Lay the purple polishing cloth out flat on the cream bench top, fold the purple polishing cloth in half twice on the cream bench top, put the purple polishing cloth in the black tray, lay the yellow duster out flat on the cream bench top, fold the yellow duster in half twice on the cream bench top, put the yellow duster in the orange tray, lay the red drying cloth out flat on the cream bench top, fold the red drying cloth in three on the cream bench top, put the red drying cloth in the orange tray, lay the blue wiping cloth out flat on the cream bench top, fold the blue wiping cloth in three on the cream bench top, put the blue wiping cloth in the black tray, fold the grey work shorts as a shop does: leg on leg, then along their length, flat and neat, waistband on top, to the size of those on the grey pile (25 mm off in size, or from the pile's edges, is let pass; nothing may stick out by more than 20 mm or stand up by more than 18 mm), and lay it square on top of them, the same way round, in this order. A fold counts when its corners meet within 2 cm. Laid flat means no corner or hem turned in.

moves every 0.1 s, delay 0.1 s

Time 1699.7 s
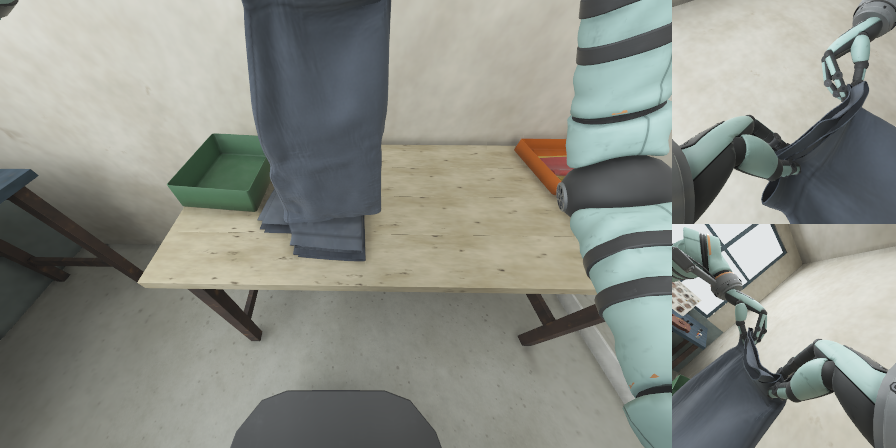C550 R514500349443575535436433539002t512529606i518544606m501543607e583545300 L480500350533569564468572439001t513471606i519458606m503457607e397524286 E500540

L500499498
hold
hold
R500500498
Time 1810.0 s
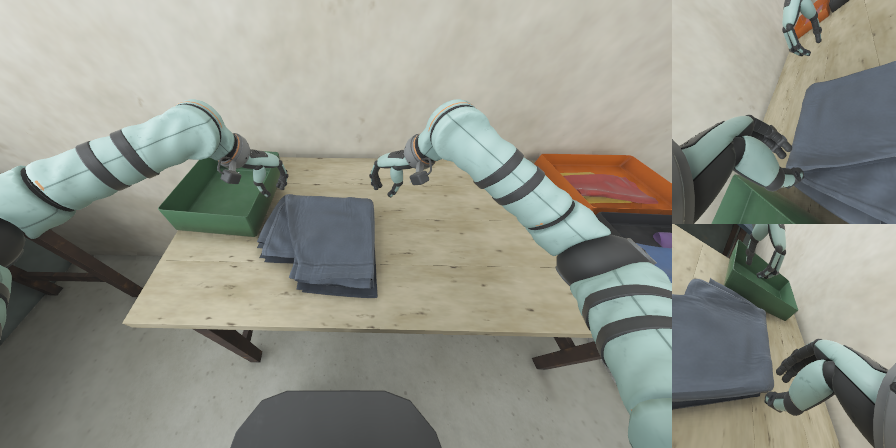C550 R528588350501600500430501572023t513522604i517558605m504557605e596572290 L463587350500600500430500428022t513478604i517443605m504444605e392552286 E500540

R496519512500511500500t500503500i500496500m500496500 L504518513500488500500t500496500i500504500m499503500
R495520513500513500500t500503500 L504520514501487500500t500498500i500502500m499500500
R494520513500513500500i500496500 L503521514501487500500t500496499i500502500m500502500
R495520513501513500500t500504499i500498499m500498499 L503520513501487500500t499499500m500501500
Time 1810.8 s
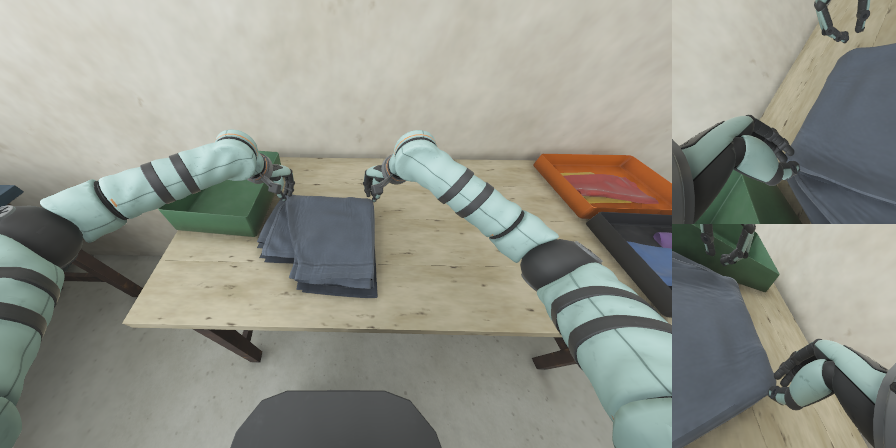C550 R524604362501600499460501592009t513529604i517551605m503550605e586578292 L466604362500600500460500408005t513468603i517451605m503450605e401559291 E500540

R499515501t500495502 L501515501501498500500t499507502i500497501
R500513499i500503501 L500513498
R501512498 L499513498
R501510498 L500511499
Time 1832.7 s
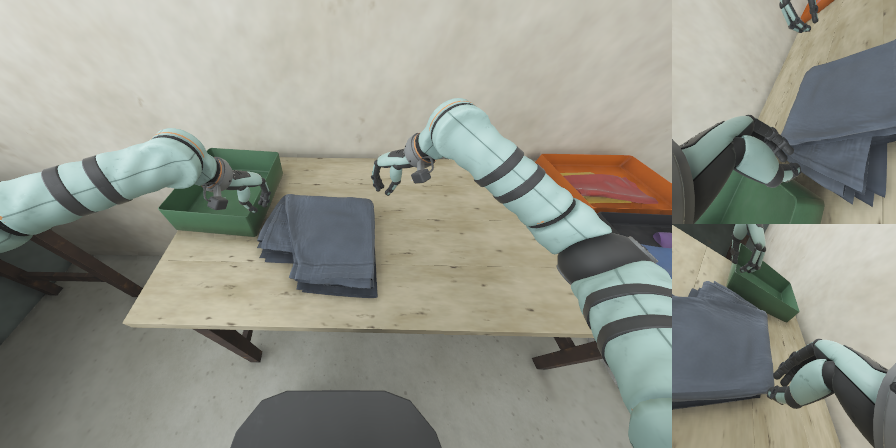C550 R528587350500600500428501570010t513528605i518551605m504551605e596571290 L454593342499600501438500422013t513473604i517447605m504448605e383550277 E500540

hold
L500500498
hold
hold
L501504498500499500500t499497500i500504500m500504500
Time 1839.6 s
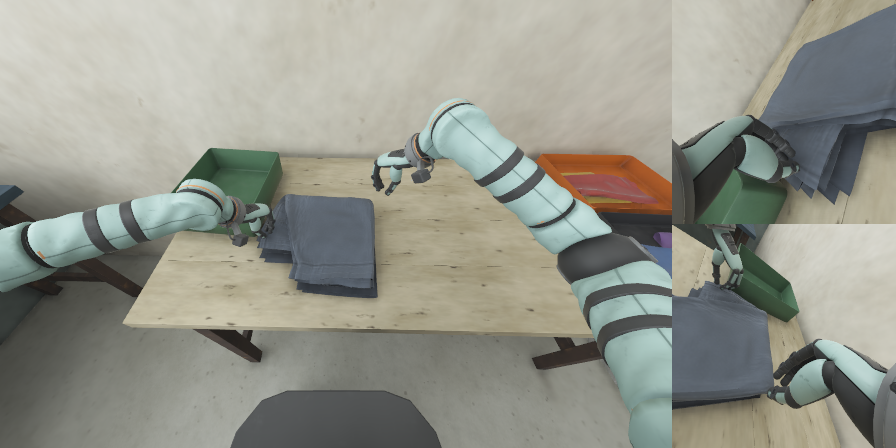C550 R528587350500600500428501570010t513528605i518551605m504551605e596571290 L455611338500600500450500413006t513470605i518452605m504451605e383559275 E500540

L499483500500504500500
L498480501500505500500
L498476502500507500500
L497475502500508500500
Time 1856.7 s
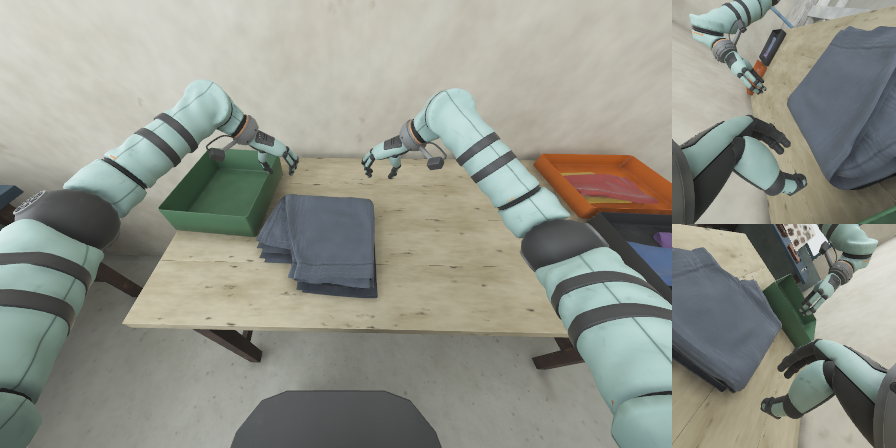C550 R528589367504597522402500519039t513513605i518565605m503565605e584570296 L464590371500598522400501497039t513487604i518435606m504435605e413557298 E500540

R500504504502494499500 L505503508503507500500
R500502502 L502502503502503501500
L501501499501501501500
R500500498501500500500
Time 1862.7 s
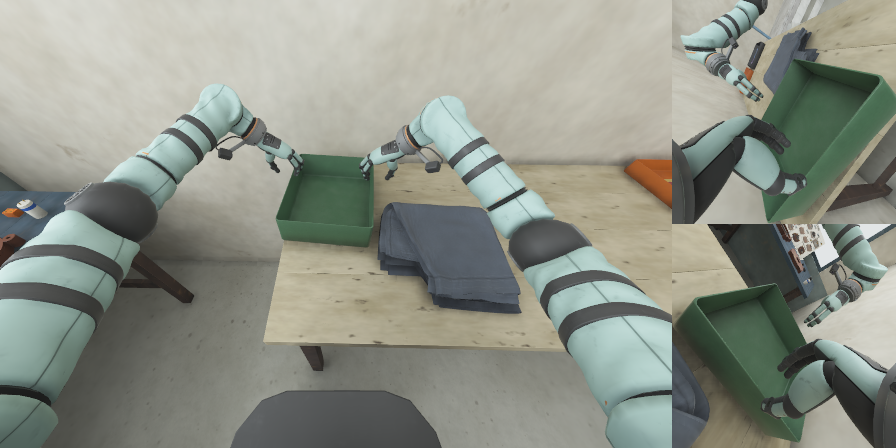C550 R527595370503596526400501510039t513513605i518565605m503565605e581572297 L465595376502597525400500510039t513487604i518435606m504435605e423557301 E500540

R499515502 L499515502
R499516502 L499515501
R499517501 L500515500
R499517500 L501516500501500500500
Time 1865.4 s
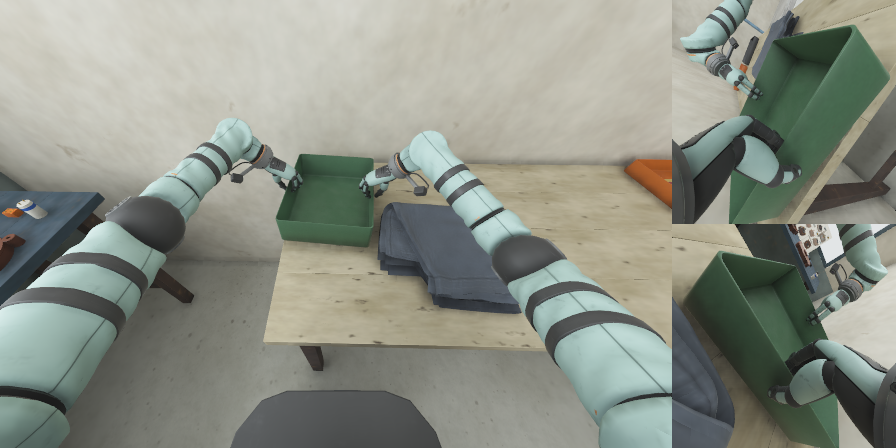C550 R527612372503597526400501510009t513529605i518549606m504552605e577579295 L465612378502597526400500510009t513474604i517455605m504451605e430564301 E500540

Rt500506500i500496500m500495500 Lt500496500i500500499m500505500
Rt500506499i500499499m500495500 Lt500495500m500505500
Rm500495500 Lt500495500
Rt500506498i499493498m500499499 Lt500495500m500500499
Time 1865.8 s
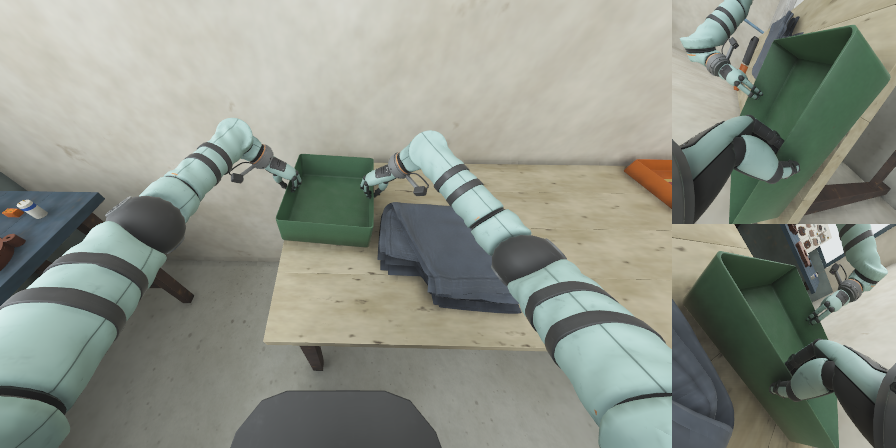C550 R527612372503597526400501510000t513535605i518548606m504547606e577579295 L465612378502597526400500510001t513469605i518455605m504456606e430564301 E500540

Rt501516493i498485495m500495497 Lt500495498i500503499m500504498
Rt503526487i498479491m500492495 Lt501485494i499510496m500508496
Rt504528485i498478489m501491495 Lt503476488i499517492m501512494
Rm501491495 Lt503474486i498518491m501512493
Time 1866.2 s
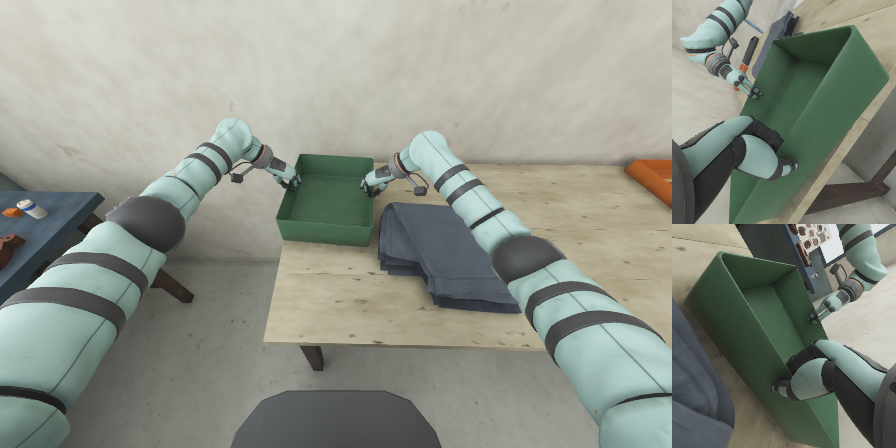C550 R527612372503597526400501510000t512536604i517546606m503547605e577579295 L465612378502597526400500510000t513467604i517456605m503456606e430564301 E500540

hold
hold
Lm499512494
hold
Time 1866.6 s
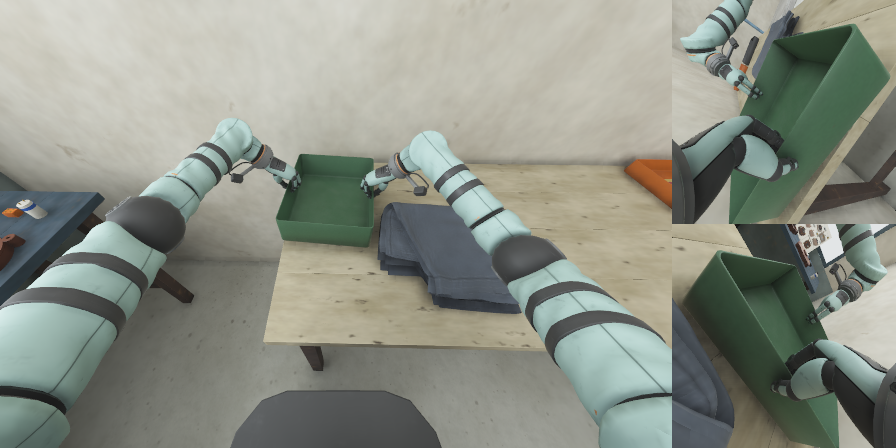C550 R527612372503597526400501510000t513536604i519546606m504546604e577579295 L465612378503597526400500510000t513466604i519457605m505456605e430564301 E500540

hold
hold
R500497499 L499497498
R500493499 L499493499
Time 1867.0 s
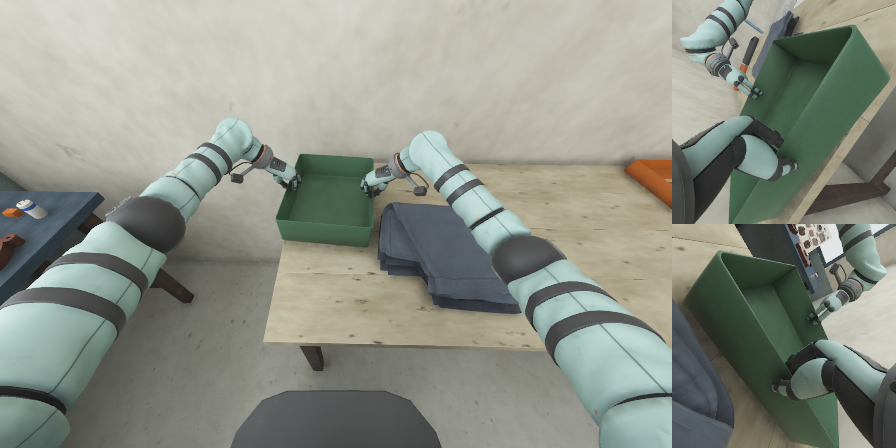C550 R527612372503597526400501510000t513536604i519546606m504546605e577579295 L465612378503597526401500510000t513467604i518457604m501457606e430564301 E500540

R499489499 L499489499
R499487499 L500487498
R499486499 L500486498
R499486499 L500485498
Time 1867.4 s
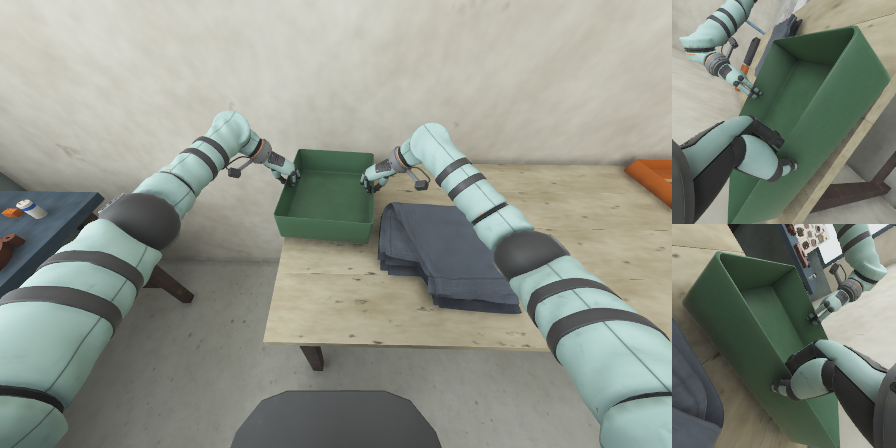C550 R526607372503597526400501510000t513536604i519546606m504546604e577577296 L465607378502597526400500510000t513467604i518458604m501457605e429562301 E500540

R498486499500499500500 L500484498
R498486498 L499485498
R499486498 L500486497
R499485497 L500486496
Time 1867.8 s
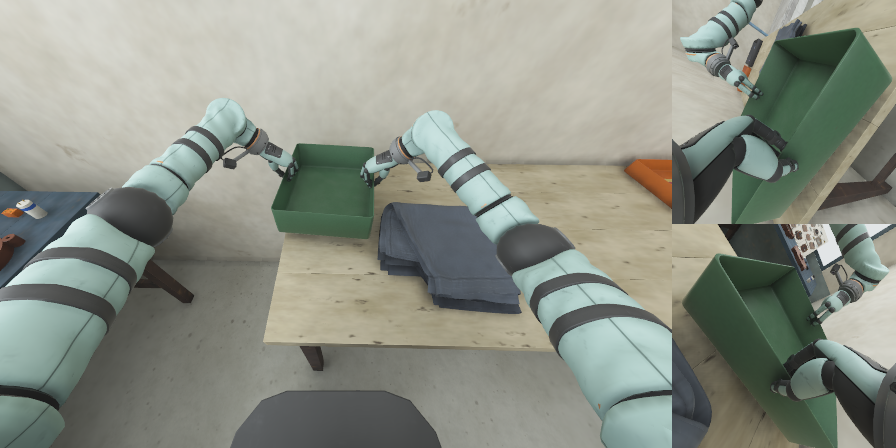C550 R526601372503597526400501509000t513536604i519545606m504546604e577574297 L465601378502597526400500510000t513467604i518458604m501458605e427560301 E500540

R499485495 L500486495
R499486495 L500486494
R499487494 L500486494
R499487493 L500486494
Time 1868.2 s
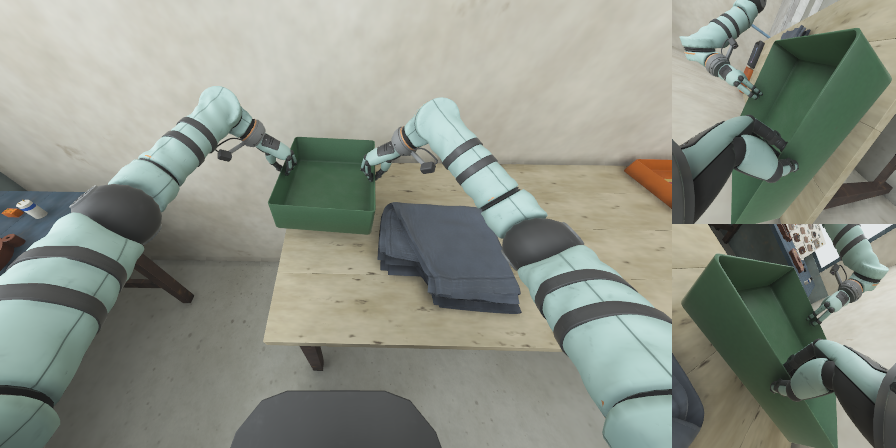C550 R525594371503596526400501509000t513536604i519545606m504546604e578572297 L464594377502596526400500510000t513468604i518458604m501458605e424558301 E500540

R500487494 L500486493e493492499
R500486494 L500486493
R500486494 L500486494
R499487495m500493496 L500487494
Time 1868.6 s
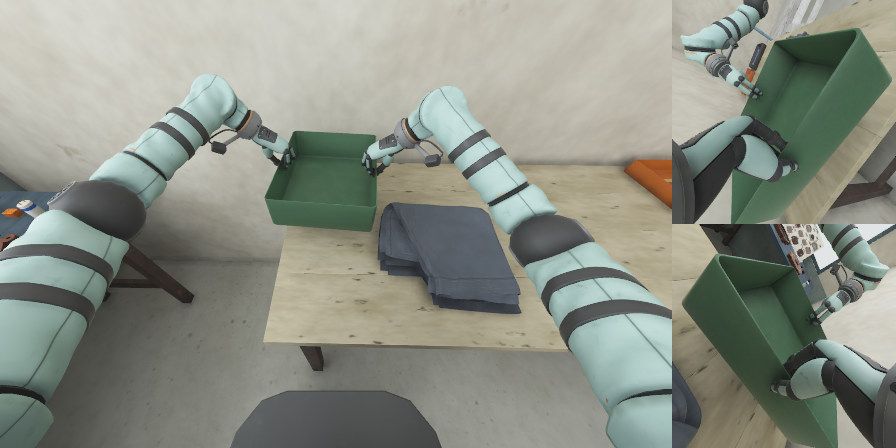C550 R525589369503596526400501509000t513536604i519545606m504546604e580570298 L464588375502596526400500510000t513468604i518458604m501458605e420556300 E500540

R499490496 L500490495
R500493496 L500492496
R500496497
Lt504472486m503511493
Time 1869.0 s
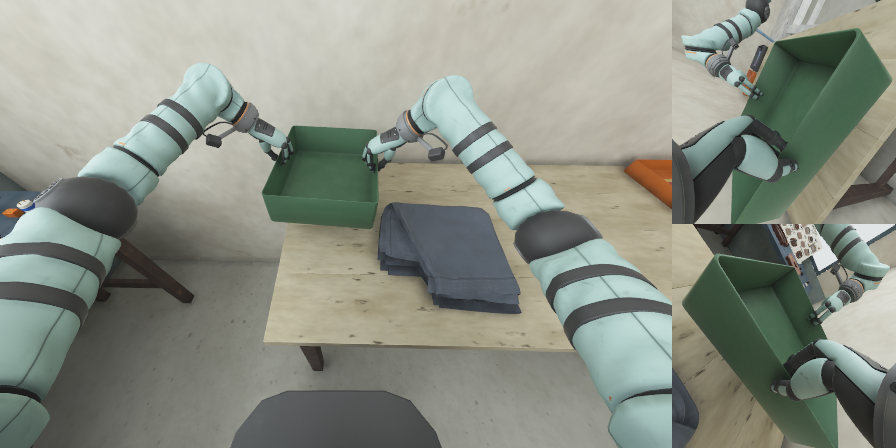C550 R525585368503597526400501509000t513536604i519545606m504546604e581568298 L464584374502596526400500510000t513468604i518458604m501458605e418554300 E500540

hold
hold
B496498500
Lm501510494 B485494500
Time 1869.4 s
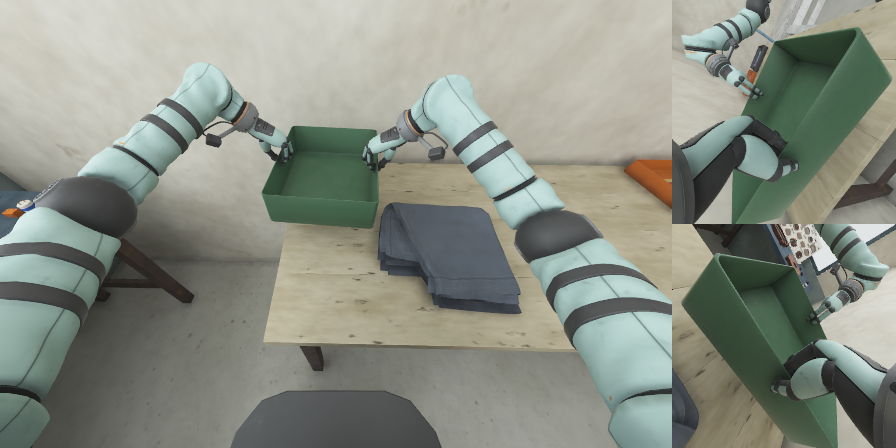C550 R525585368503597526400501509000t513536604i519545606m504546604e581567298 L464584373503597526400500510000t513468604i518458604m504458605e418554300 E500540

B471489500
B460484500
Lm503512493 B456482501
B459484501
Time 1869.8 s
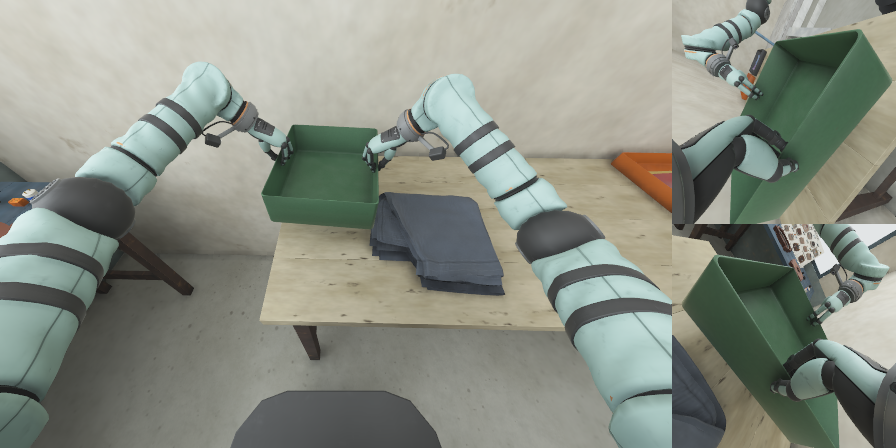C550 R525584367503596526400501509000t513536604i519545606m504546604e581567300 L464584373503596526401500510000t513468604i518458604m501458605e416554302 E500540

B469488500
Lt503472485m501510494 B484493500
L498504504 B496496500
B500493500
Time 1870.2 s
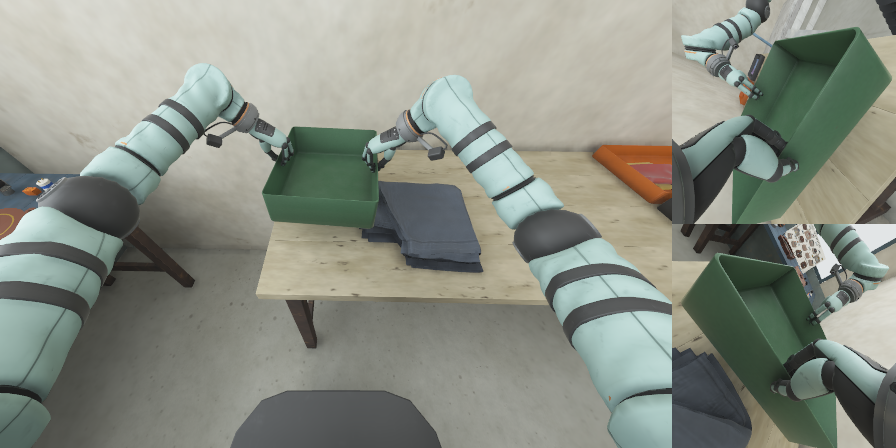C550 R525584368503596526400501509000t513536604i519545606m504546604e580568300 L464584374502596526400500510000t513468604i518458604m502458605e418554301 E500540

Rt504528484m500493497 Lm503512493 B499485500
B498477500
B497471500
Lm502511494 B496464500
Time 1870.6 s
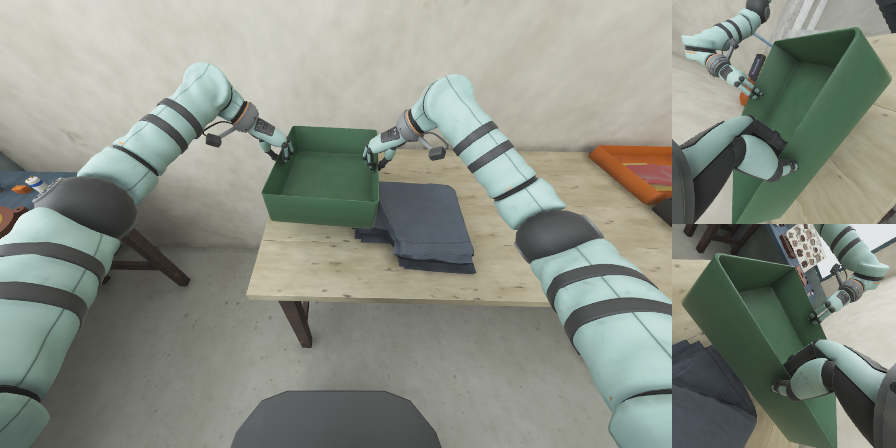C550 R526584367503597526400501509000t513536604i519545606m503546604e581567298 L465584373503596526400500510000t513468604i518458604m503458605e417554300 E500540

B496458500
B495452500
Li498516491m503512492 B495447500
B494443500
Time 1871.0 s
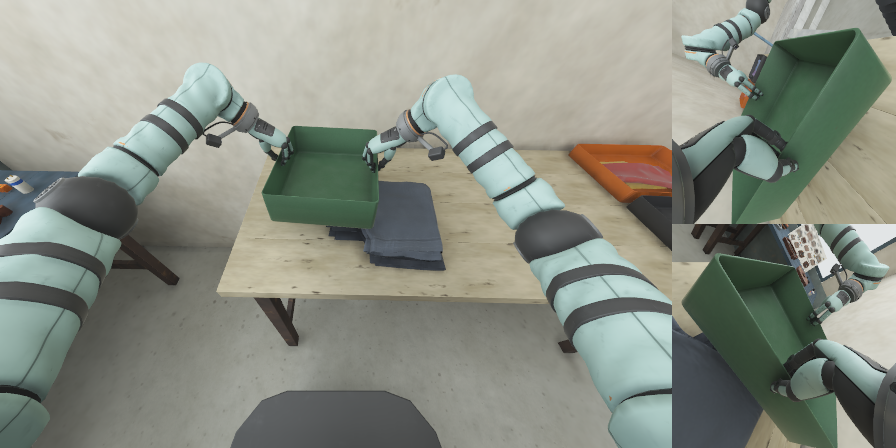C550 R525585368503597526400501509000t513536604i519545606m503546604e579567298 L464584373503597526400500510000t513468604i518458604m501458605e416554300 E500540

B493439500
Li499515492m501510494 B493435500
B493433500
Lm500508495 B493431500
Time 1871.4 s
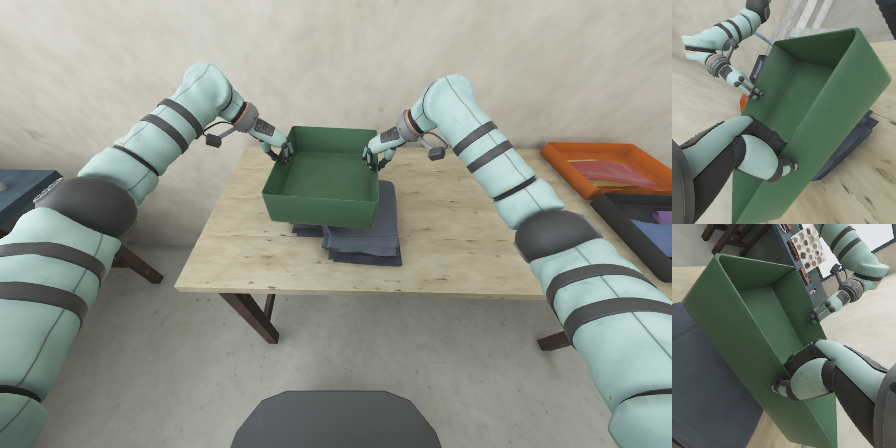C550 R525584368503597526400501509000t513536604i519545606m503546604e578567299 L464584374503597526400500510000t513468604i517458604m506458605e414554300 E500540

Lm497506498 B493430500
B493430500
Lm498508496 B493431499
Lm500510494 B493432499
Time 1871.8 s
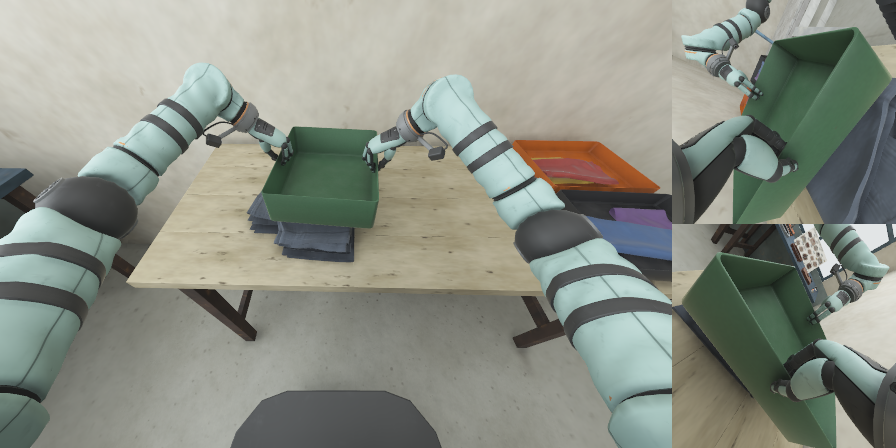C550 R525585368503597526400501509000t513536604i519545606m503546604e577567298 L464584374502597526400500510000t512467604i518458604m504457606e414554300 E500540

B493434500
B493437500
Lm497507496 B494440500
B494444500
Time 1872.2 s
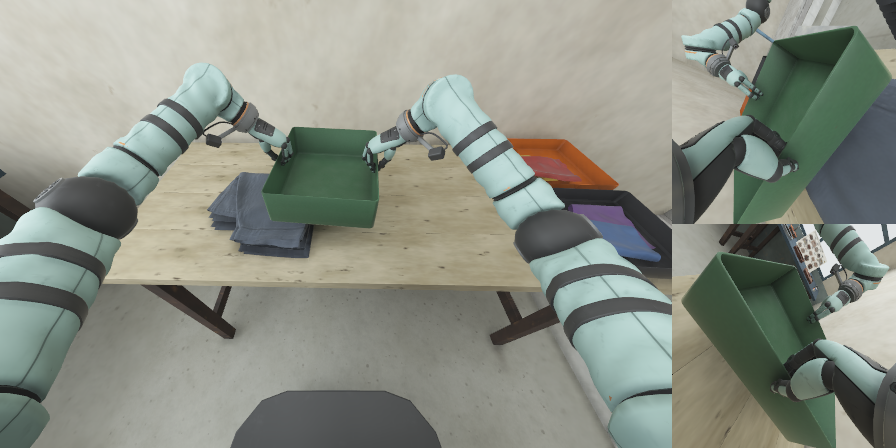C550 R525585368503597526400500509000t513536604i519545606m503546604e577567298 L464584374502597526400500510000t513467604i518458604m507458605e414554300 E500540

B495450500
Lt505472485m500510494 B496455500
B496460500
B496467500
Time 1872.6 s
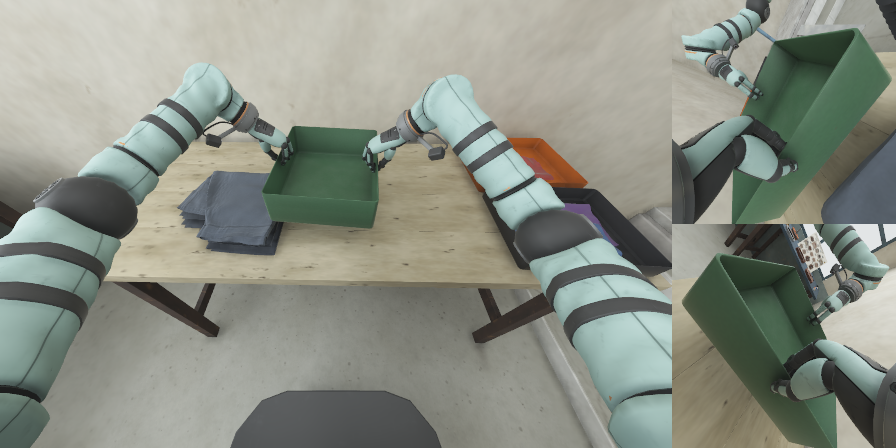C550 R525585368503597526400500509000t513536604i519545606m503546604e579567298 L464584374502597526400500510000t512467604i517458604m502458605e415554300 E500540

Lm503511494 B497474500
B498480500
B499488500
B499495500
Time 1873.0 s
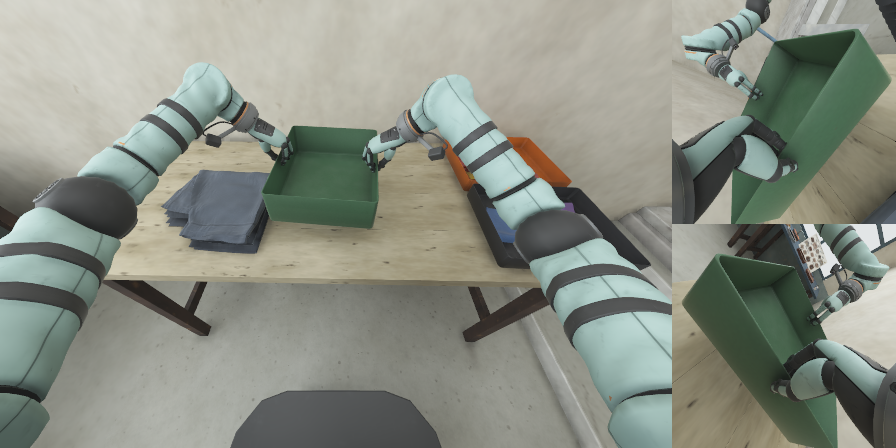C550 R525584368503597526400500509000t513536604i519545606m503546604e580567298 L464584374502597526400500510000t512467604i517458604m502458605e416554300 E500540

hold
hold
hold
hold
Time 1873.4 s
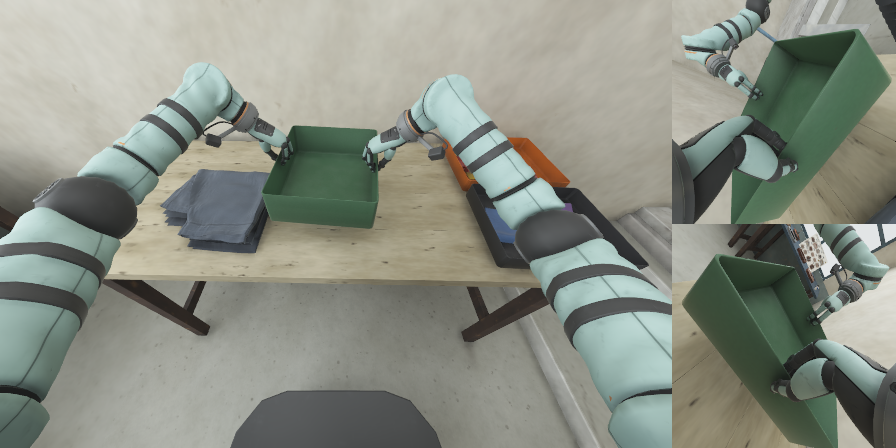C550 R525584368503597526400501509000t513536604i519545606m503546604e582567298 L464584373503597526400500510000t512467604i517458604m502458605e418554300 E500540

R500504498 L501504498
R499509498 L500509498
R499514499 L499514498
R499518499 L499517498
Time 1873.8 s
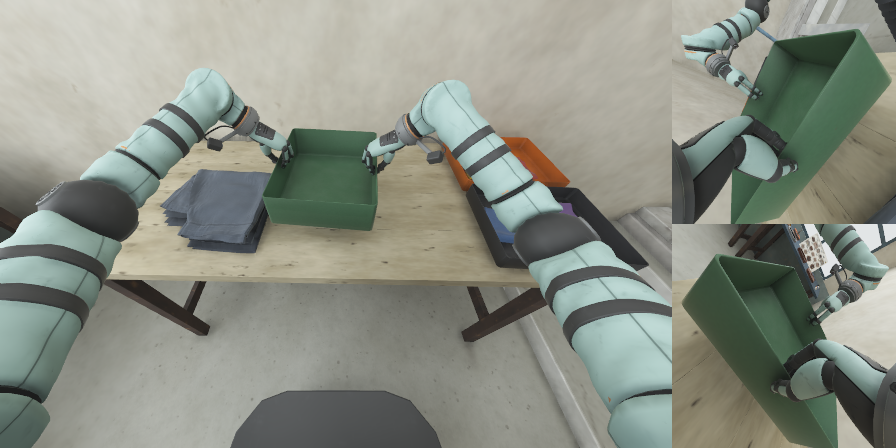C550 R525587368503597526400501509000t513536604i519545606m503546604e581569298 L464587373502597526400500510000t512467604i517458604m502458605e417555299 E500540

R499520499 L499520499
R499520499t503528484i497478488m501494497 L499520499
R499519499 L499520499
R500519499 L499519499
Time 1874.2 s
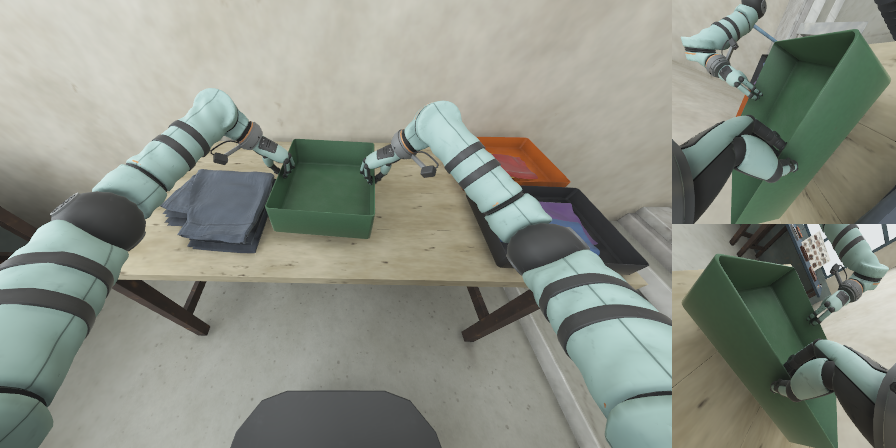C550 R525596368503597526400501509000t513536604i518545606m504546604e581573296 L463596373503597526400500510000t512467604i517458604m502458605e417560299 E500540

R500520499 L499519498
R500519498 L499519498
R499517497 L499517499
R499513498500501500500 L499514498
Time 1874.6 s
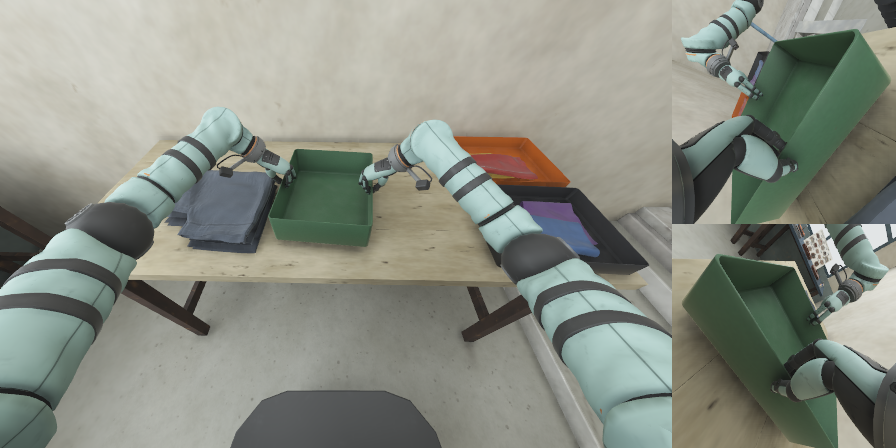C550 R524605368503597526400501509000t513536604i518545606m504546604e580578295 L463604373503597526401500510000t512467604i517458604m502458605e418564298 E500540

R500510498 L499509498
R501507499 L499505499
R501506499 L499505499
R500505498 L499505498
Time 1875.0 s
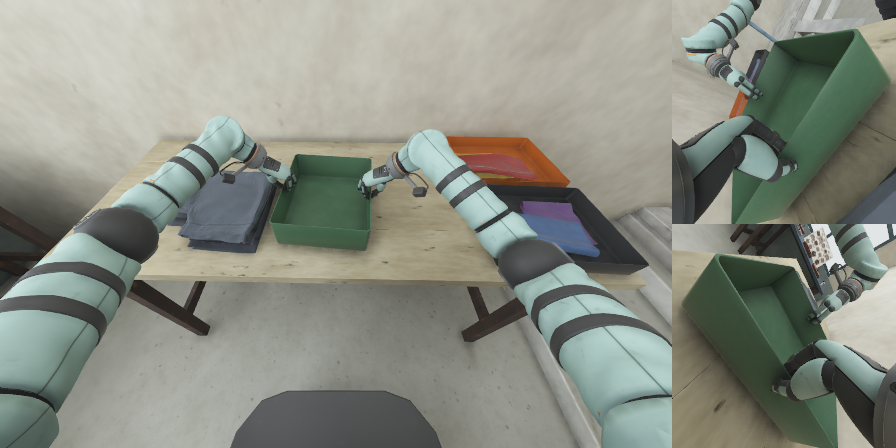C550 R524609368503597526400500510000t513536604i518545606m504546604e580580294 L463608374503597526401500510000t512467604i517458604m502457605e419567298 E500540

R500505498 L499505498
R500505499 L499505499
R501504499 L500504499
L500503499
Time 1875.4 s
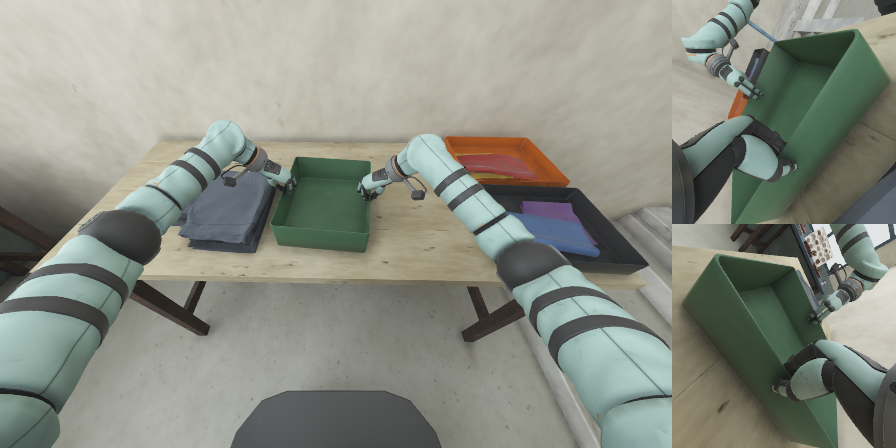C550 R524611368503597526400500510000t513536604i518545606m504546604e579581293 L463611374503597526401500510000t512467604i517458604m502457605e420568298 E500540

hold
hold
R500501499
hold
hold
L500500499
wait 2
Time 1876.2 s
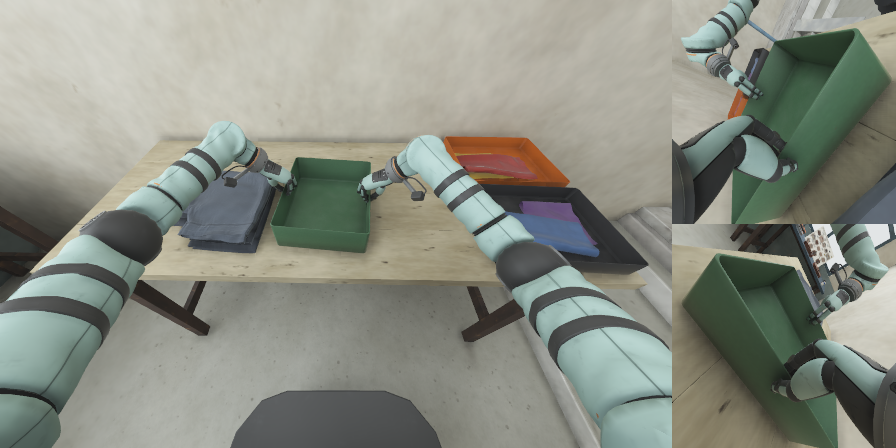C550 R524611368503597526400500510000t513536604i518545606m504546604e579581293 L463611374502597526400500510000t512467604i517458604m502457605e420568298 E500540

hold
Li499516491m502512493
hold
Lm501511494
Li499515492m499508496
Rt502520491i498484493m500495498 Lt503479491i500511495m498506497
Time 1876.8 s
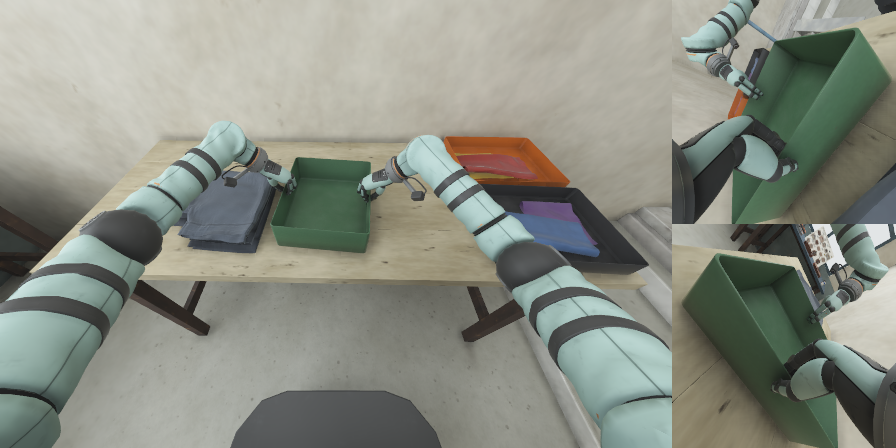C550 R524611368503597526400500510000t513536604i518545606m504546604e579581293 L463611374502597526400500510000t513467604i517458604m506457605e420568298 E500540

Rt501506498i499495498m500499499 Lt501494498i500503499m499502499
Rt500499500i499501500m500501500 Lt500501500i498500500m501500500
Rt499499500i498501500m500502500 Lt499501500i497499500m502499500
Rt499499500i499502500m500502500 Lt500501500i499498500m501498500
